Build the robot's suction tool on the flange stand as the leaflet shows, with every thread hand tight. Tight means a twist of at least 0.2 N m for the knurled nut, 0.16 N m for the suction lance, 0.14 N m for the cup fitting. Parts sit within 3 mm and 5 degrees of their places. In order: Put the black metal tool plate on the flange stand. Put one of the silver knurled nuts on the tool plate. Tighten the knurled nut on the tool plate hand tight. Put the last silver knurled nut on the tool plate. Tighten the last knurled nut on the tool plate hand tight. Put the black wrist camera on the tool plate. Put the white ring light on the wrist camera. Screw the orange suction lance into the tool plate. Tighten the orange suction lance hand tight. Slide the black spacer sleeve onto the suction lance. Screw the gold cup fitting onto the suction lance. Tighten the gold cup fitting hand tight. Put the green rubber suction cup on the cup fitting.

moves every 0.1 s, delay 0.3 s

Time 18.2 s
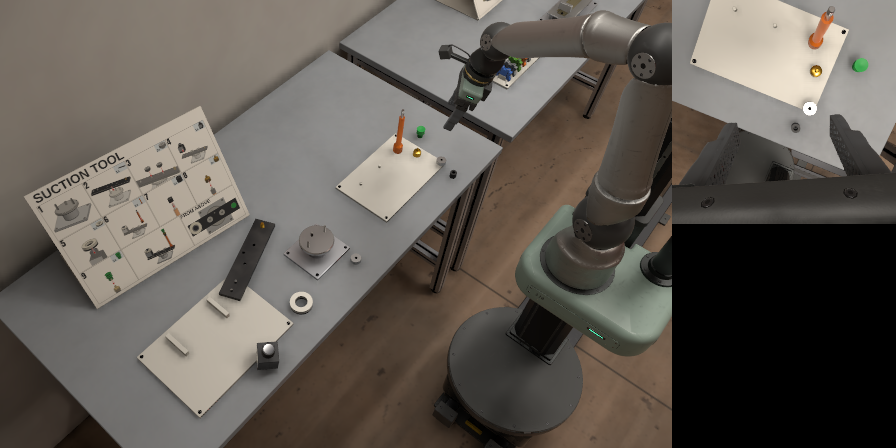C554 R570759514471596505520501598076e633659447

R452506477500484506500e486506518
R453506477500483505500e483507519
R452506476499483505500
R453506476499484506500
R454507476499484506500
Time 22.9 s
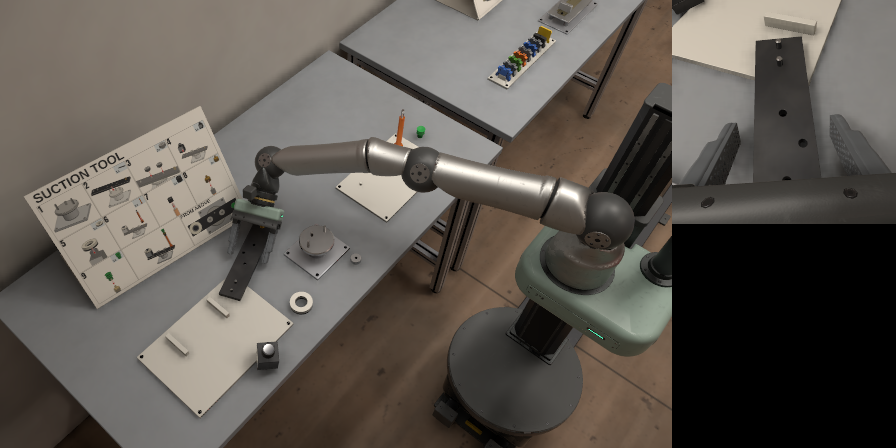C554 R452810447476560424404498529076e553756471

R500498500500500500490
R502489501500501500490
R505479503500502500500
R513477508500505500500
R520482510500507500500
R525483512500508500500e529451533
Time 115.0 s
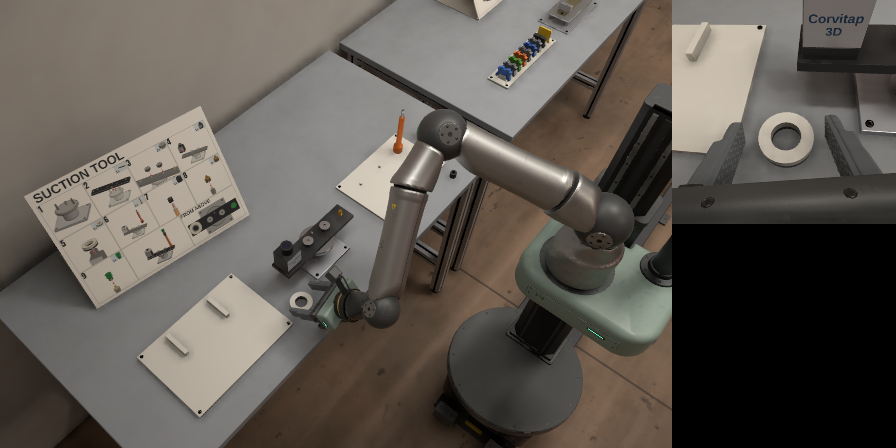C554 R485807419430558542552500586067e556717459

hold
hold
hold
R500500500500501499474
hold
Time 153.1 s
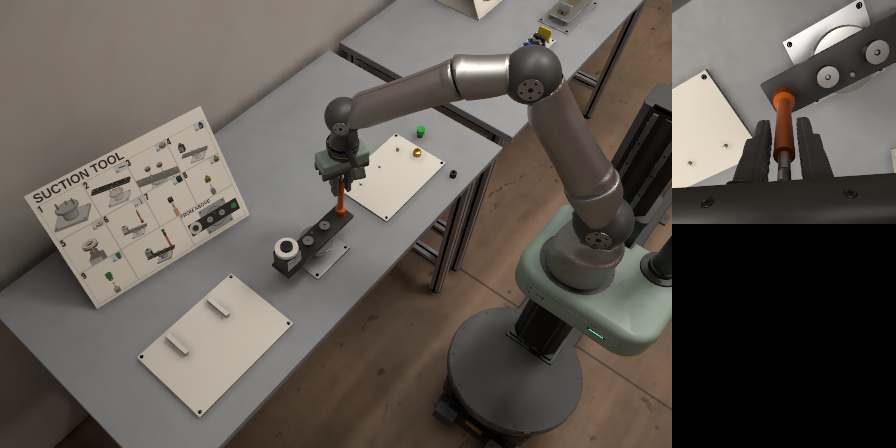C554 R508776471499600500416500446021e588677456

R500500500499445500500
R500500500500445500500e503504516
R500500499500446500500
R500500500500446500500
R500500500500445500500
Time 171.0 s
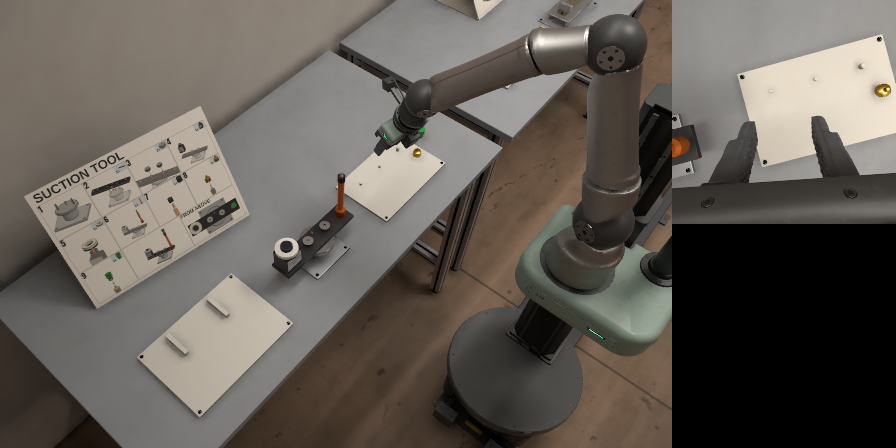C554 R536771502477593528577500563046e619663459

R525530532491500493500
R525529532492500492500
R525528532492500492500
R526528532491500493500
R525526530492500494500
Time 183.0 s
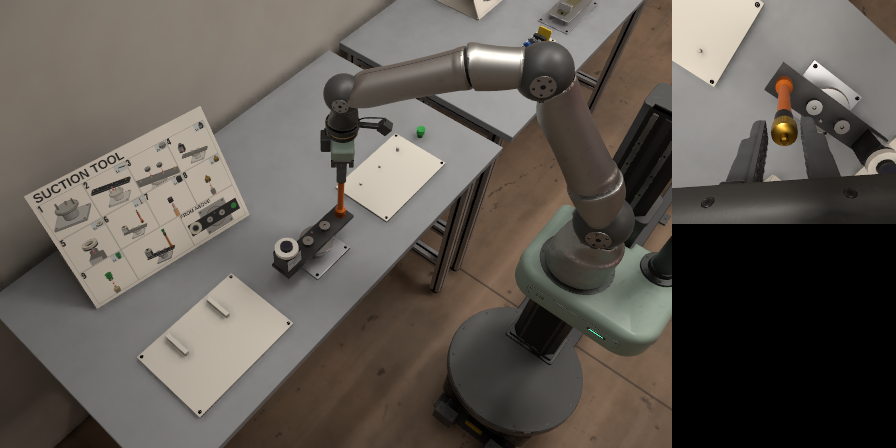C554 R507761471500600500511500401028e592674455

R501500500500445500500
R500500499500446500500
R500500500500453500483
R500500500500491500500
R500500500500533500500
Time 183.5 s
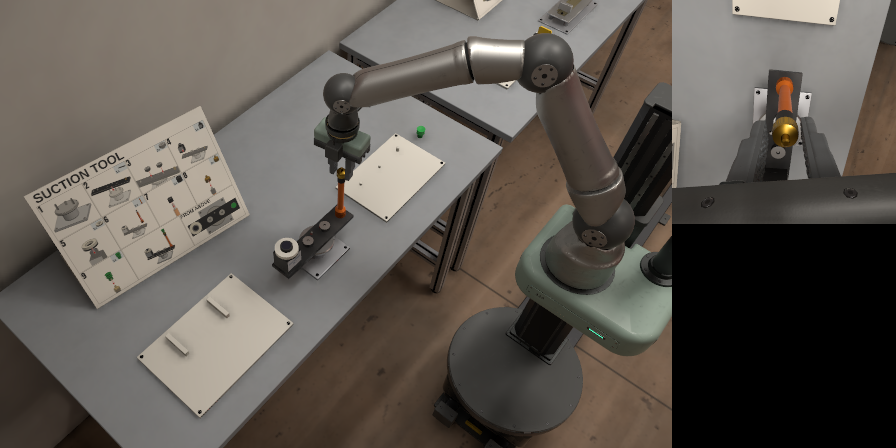C554 R508761471500600500591500460028e593675462

R499500500500552500500e498498491
R499500500500555500500
R499500500500555500500
R499500500500555500500
R499500500500555500500
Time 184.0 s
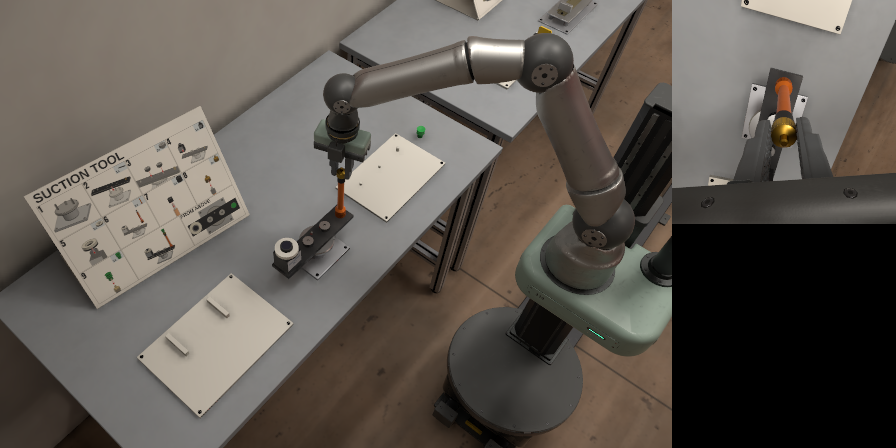C554 R508761471500600500589500454020e593675461

R499500500501555500500
R499500500501555500500
R499500500500555500500e498500492
R499500500500555501500
R499500500501555500500
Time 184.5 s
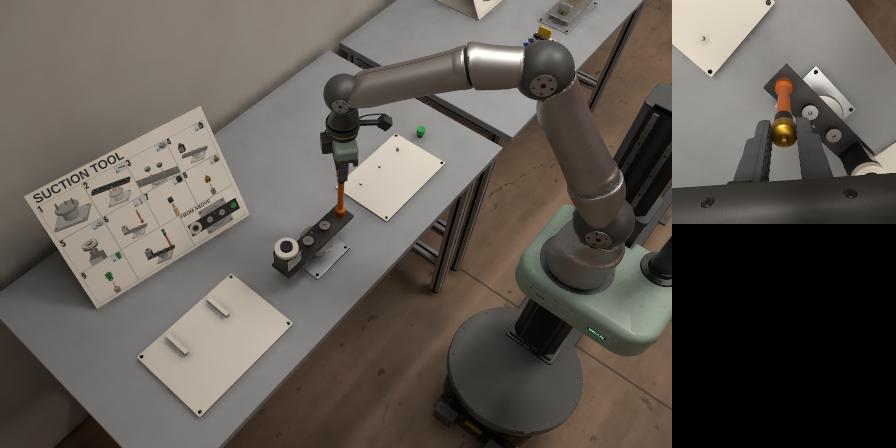C554 R508761471500600500506500400020e592674455

R499500500501556500500
R499500501500555500500
R499500501500555500500
R499500501501555500500e498500492
R499500501501555500500
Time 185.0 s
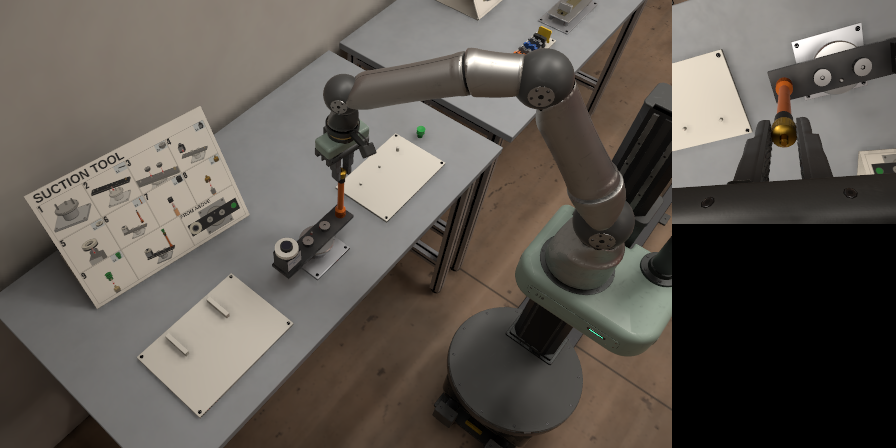C554 R508761471500600500416500445020e590674449

R499500501501555500500
R500500501501555500500
R500500501501554500500
R500500500501554500500
R500500500501555500500
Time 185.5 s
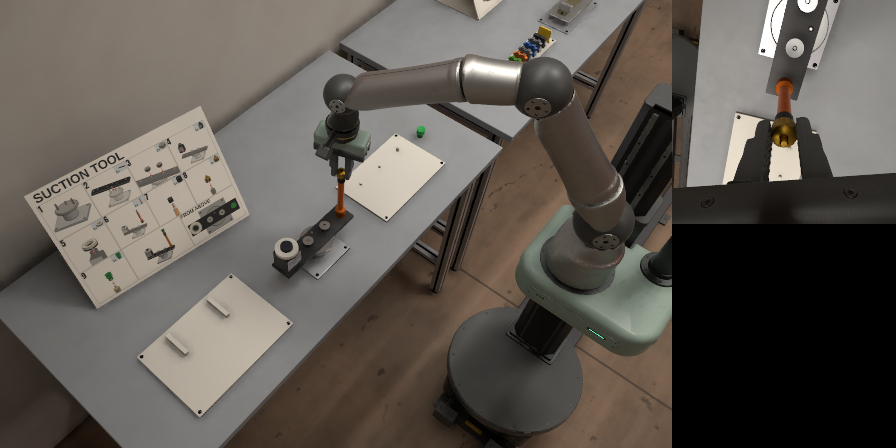C554 R508761471500600500411500545020e588674444

R500500500500555500500
R500500500500551500500e497502492
R500500500501532500500
hold
hold
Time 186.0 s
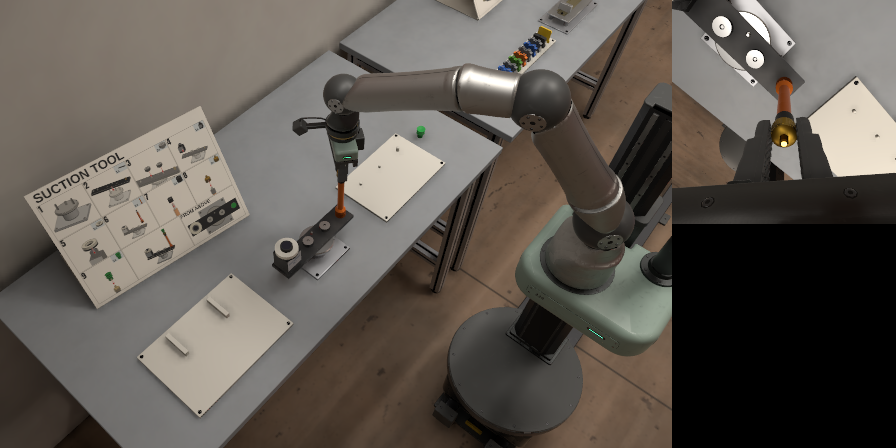C554 R507761471500600500493500600020e586675437

R500500500500500500500
hold
R500500500500496500510
R500500500500477500507
R500500500500456500500
R500500501500447500500
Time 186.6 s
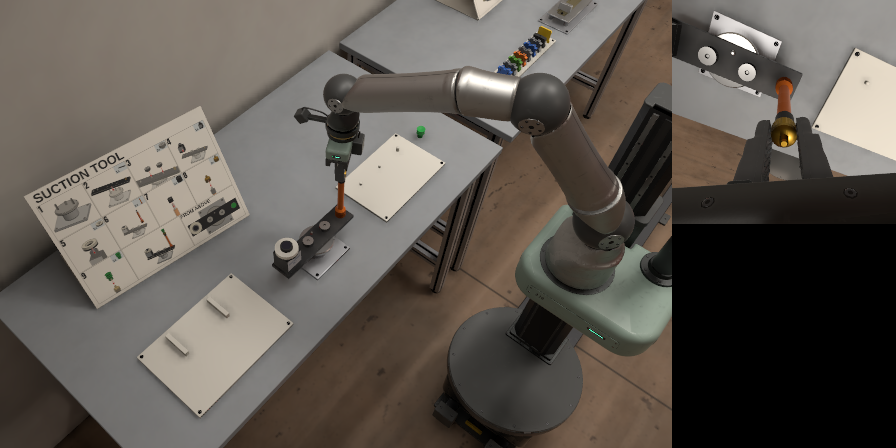C554 R508761471500600500521500598020e586675436

R500500500500446500500
R500500500500445500500
R500500500500445500500e505498514
R500500500500445500500
R500500500500445500500
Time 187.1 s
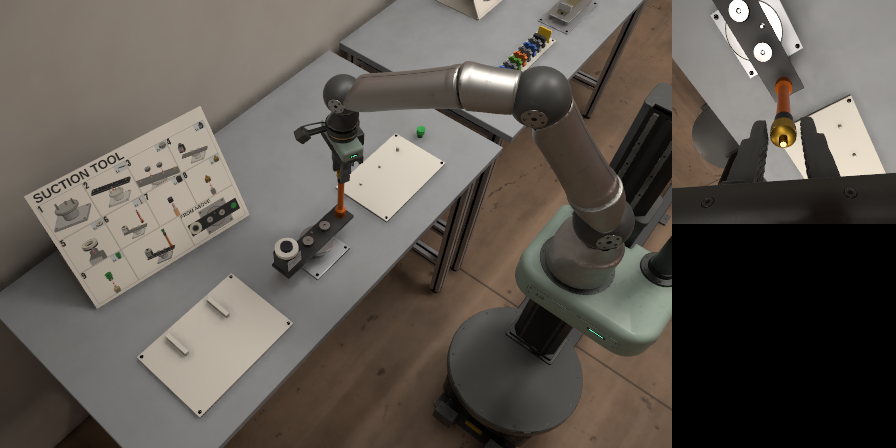C554 R507762471500600500448500586027e587674440

R500500500499445500500
R500500500499446500500
R500500500500446500500
R500500499500445500500
R500500501500445500500
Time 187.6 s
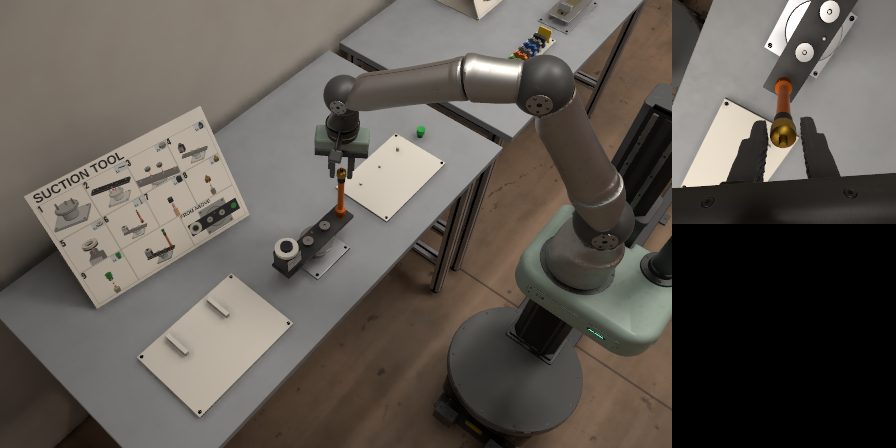C554 R507762471500600500400500498027e589674446

R500500501500446500500e503501513
R500500500500446500500
R500500500500445500500
R500500499500445500500
R500500500500445500500
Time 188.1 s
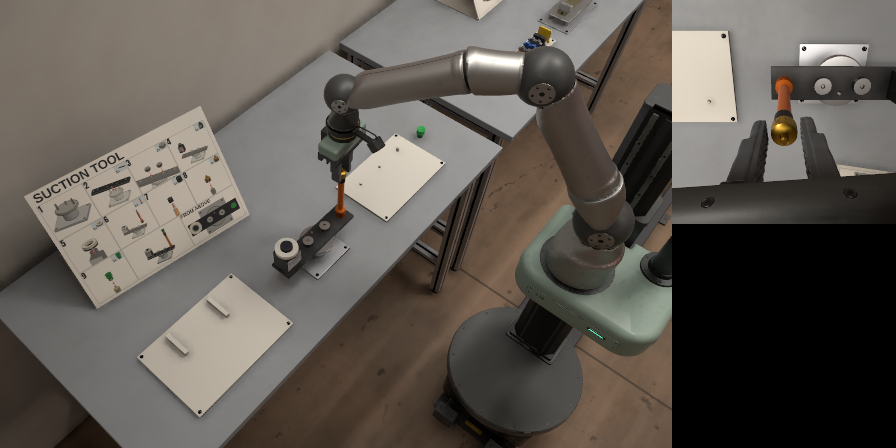C554 R507761471500600500451500413027e591674452

R500500501500445500500
R500500500500446500500e502502514
R500500500500446500500
R500500500500445500500
R500501499500445500500
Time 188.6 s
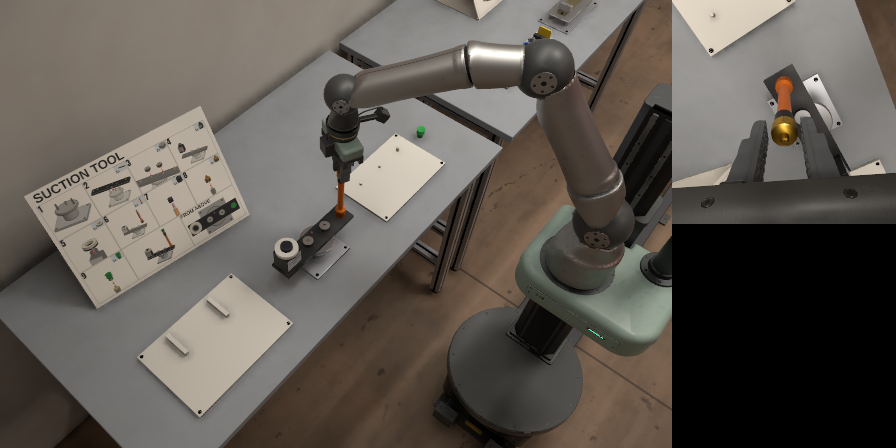C554 R507761471500600500551500414027e592674457

R500501500500453500483
R500500501500492500500
R500499500500533500500
R499499500500552500500e499498491
R499499500500555500500
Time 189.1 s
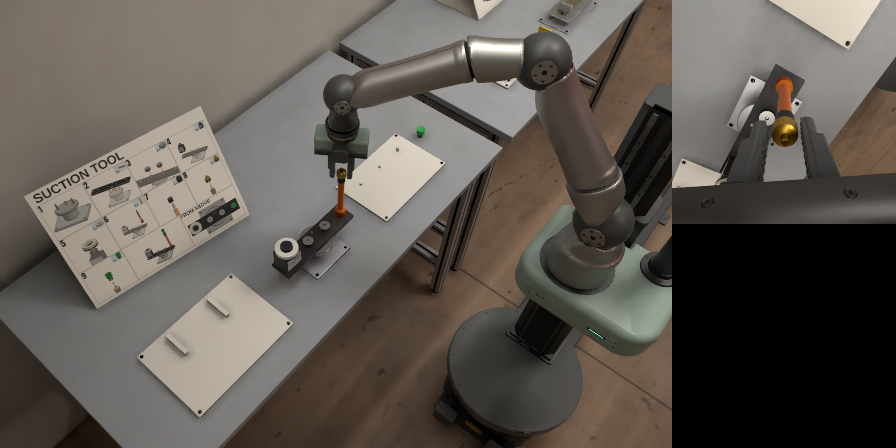C554 R507762471500600500600500496022e593676464

R499499500500555500500
R499499500501555500500
R499499500501555500500
R499499500500555500500
R499499500500556501500
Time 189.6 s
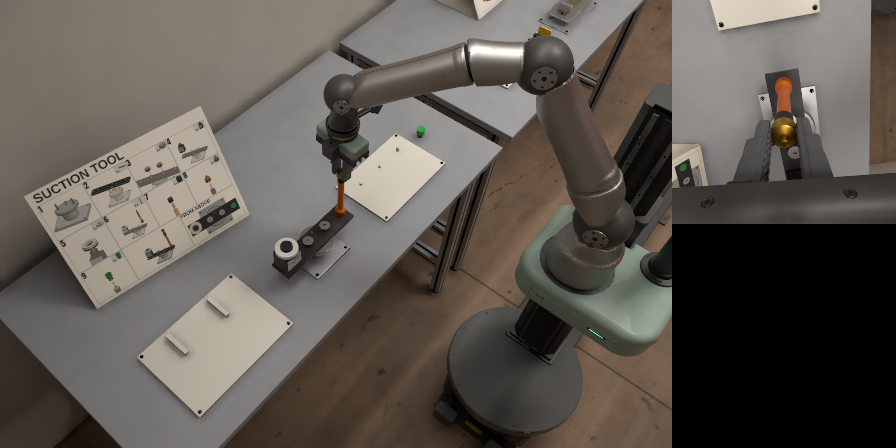C554 R508762471500600500563500422020e593675459

R499500500500555500500e498499491
R499500500500555500500
R499500500501555500500
R499500500501555500500
R499500500500555500500
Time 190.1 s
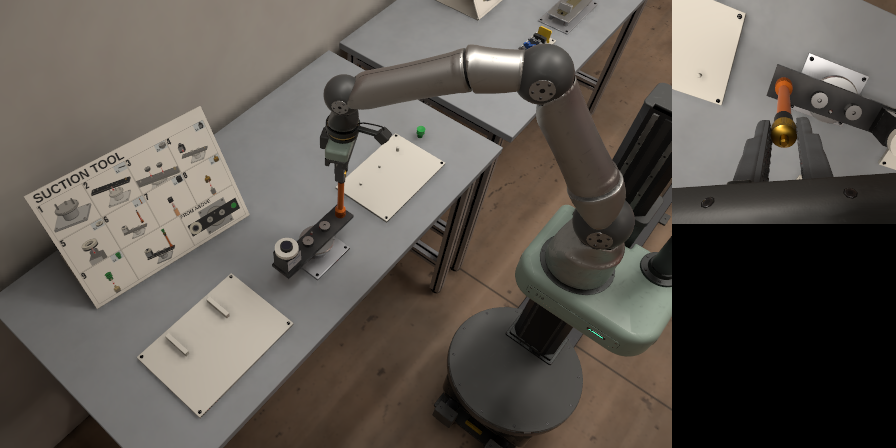C554 R508762471500600500465500406020e591674453

R499500500500555500500e498500492
R499500500501554500500
R499500500501554500500
R499500500501555500500
R499500500500555500500
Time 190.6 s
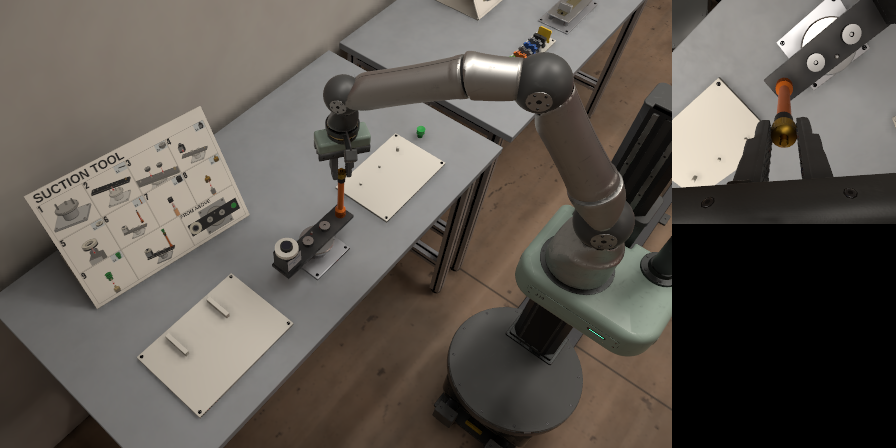C554 R508762471500600500401500484020e589674447

R499500500500555500500
R500500500500555500500e498501491
R500500500501554500500
R500500500501555500500
R499500500500551500500
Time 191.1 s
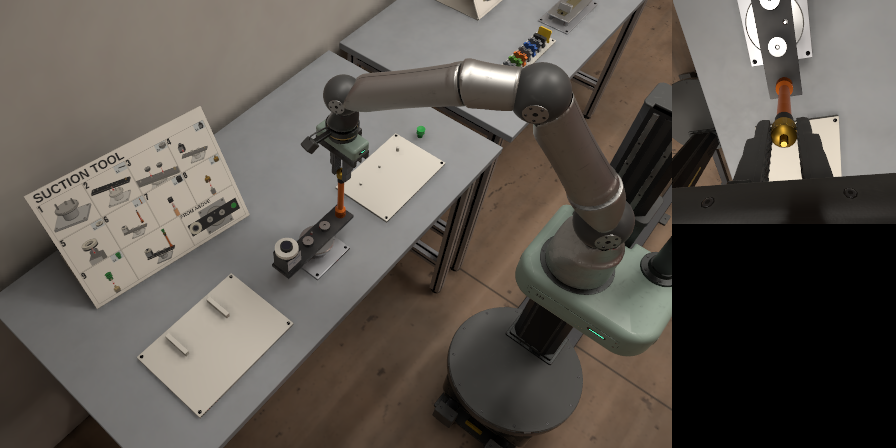C554 R508762471500600500436500577020e587674441

R499499500500531500500
R500499500501511500500
hold
hold
R499499500500477500510
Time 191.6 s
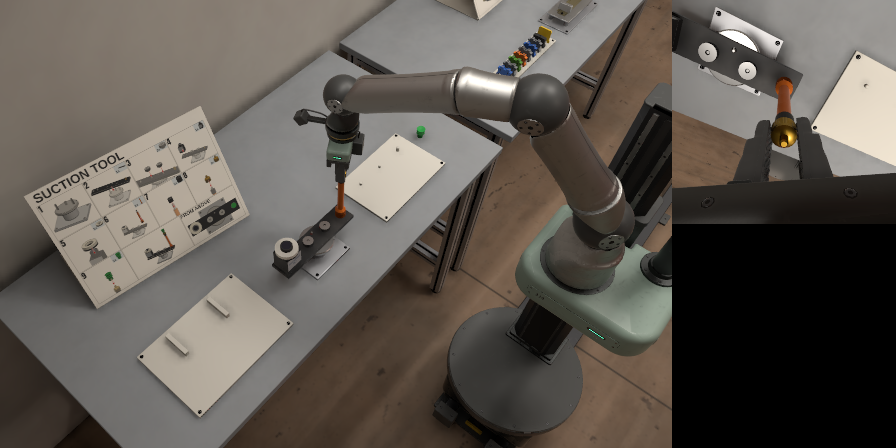C554 R508762471500600500520500598020e586675436

R499500500500453500507
R500500500500445500500e506497514
R501500500500445500500
R501500501500446500500
R500501500499445500500
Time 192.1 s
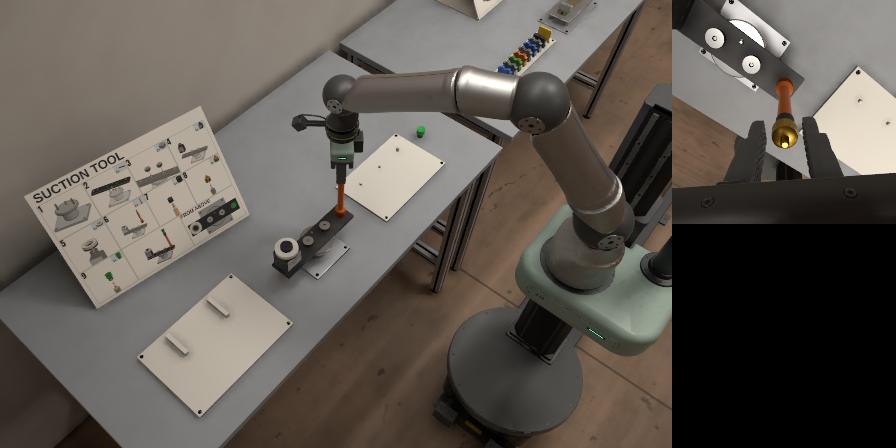C554 R507762471500600500487500599030e586675437

R500500500499445500500
R500500500500446500500
R500500499500446500500
R500500500500445500500
R500500501500445500500e504500514
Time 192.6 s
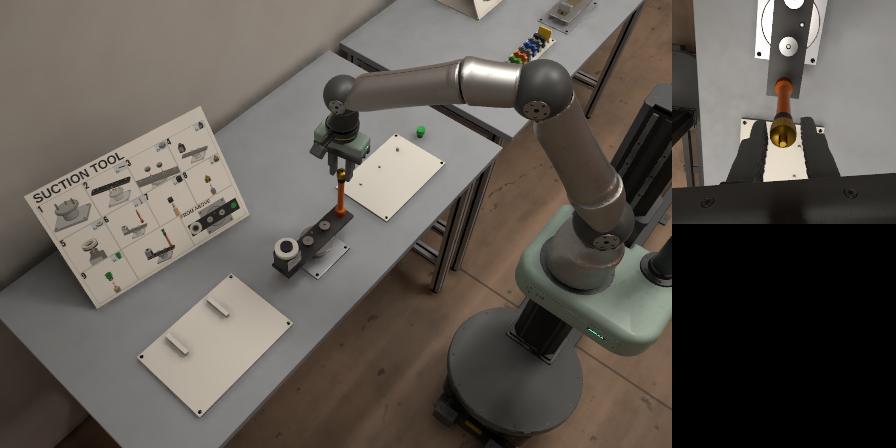C554 R507762472500600500408500539027e588674444

R500500500500445500500
R500500500500446500500
R500500499500445500500
R500500500500445499500
R500501501500446499500
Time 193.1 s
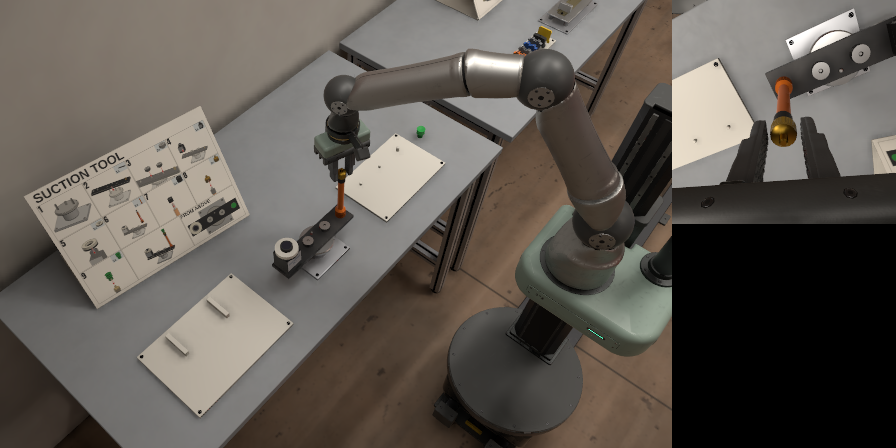C554 R507762471500600500420500440027e591674450

R500501500500446500500
R500500500499445500500e503501514
R500499500500445500500
R500500501500446500500
R500500499500445500500
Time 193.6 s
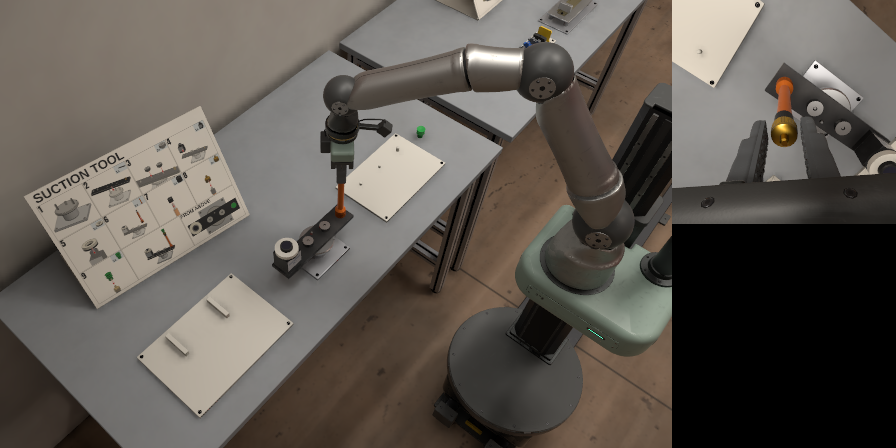C554 R507762471500600500511500401027e592674455

R500500500500445500500
R500500500500445500500e502504515
R500500500500446500500
R500500501500446500500
R500500500500453500483
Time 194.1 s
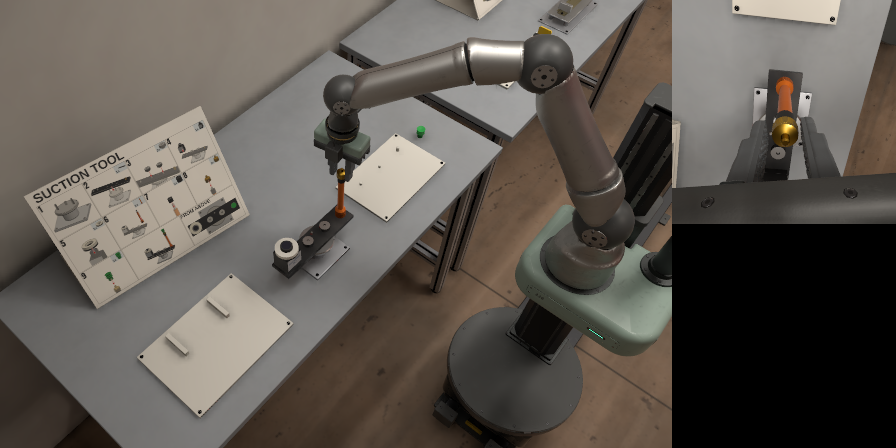C554 R507762471500600500592500460027e593675461

R500501500500491500500
R500501500500533500500
R500501499500552500500
R499501500500555500500
R499501500500555500500
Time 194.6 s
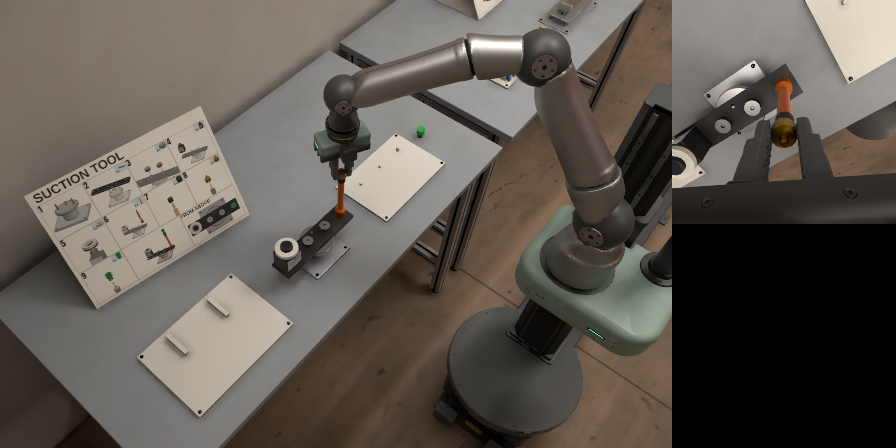C554 R508762471500600500595500533021e594677467

R499501500500555500500e498498491
R499501500500555500500
R499501500500555500500
R499501500500555500500
R499501500500555500500
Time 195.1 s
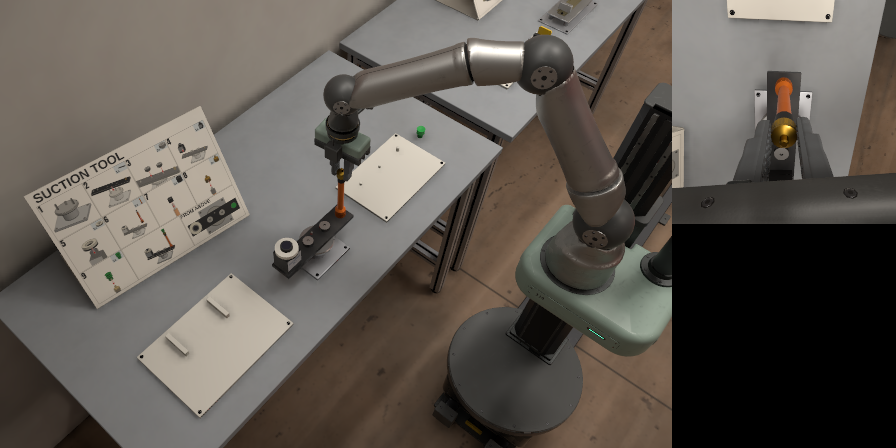C554 R508762471500600500578500437021e593675460

R499501500500555500500
R499501500500555500500
R499500500500555500500e498500492
R499500500500555500500
R499500500500555500500
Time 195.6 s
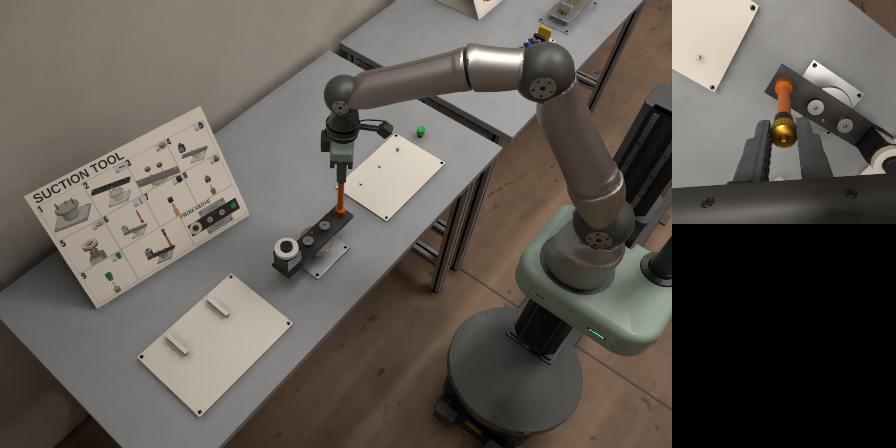C554 R508762471500600500485500401021e591674454

R499500500501555500500
R499500501501554500500
R500500500500554500500
R500500500500555500500
R499501500500556500500e497501492
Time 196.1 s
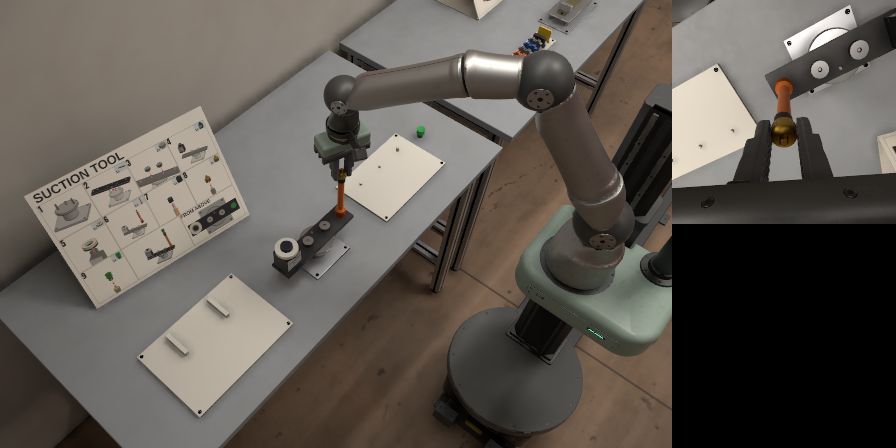C554 R508762471500600500407500464020e590674448

R499501500500556500500
R499501500500556500500
R499500500501556500500
R500500501501552500500
R500500500500532500500
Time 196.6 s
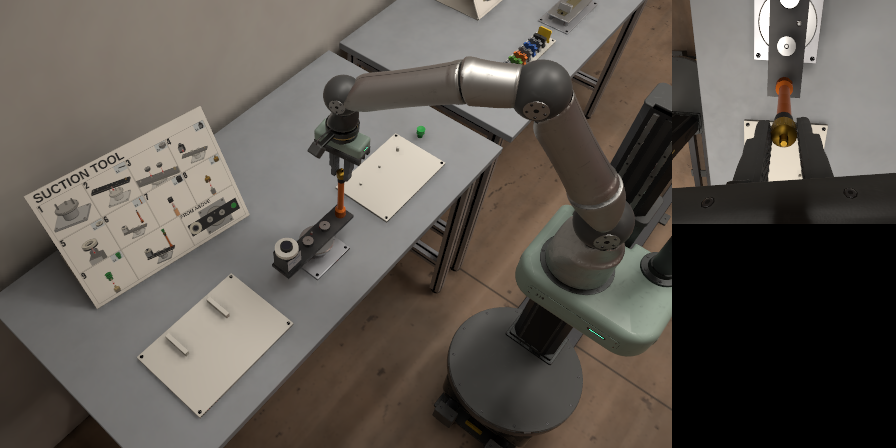C554 R508762471500600500421501561021e588674443

R500500500500512500500
hold
hold
hold
hold
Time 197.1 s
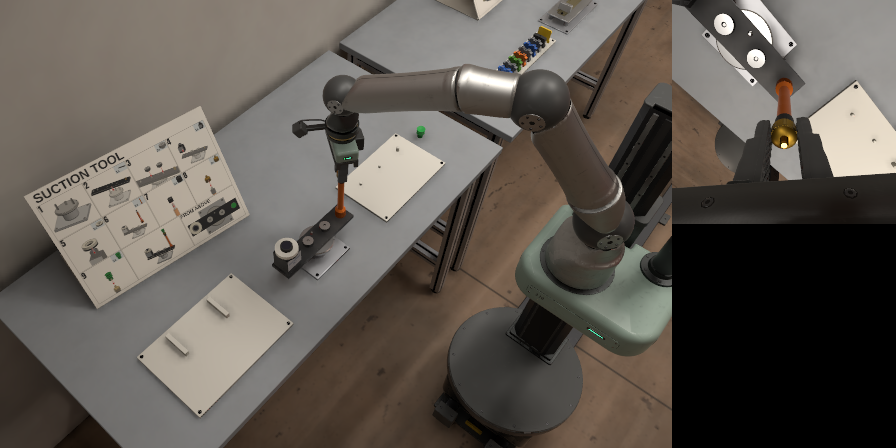C554 R507762471500600500479500598021e586675438

R501501500
hold
hold
R501501500500501500510
R501501500500501500509
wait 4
